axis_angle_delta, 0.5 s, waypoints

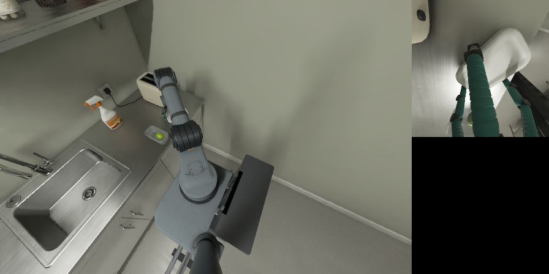R 532 -405 18, 1 0 -100, -57 -82 0, 114. Base. Camera -27 107 847, 25 -47 -84, -88 -47 0

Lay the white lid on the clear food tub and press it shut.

position: -0.1 1.8 7.1; rotation: 0.04 -0.04 -1.00 14.1; gripper: 10.2
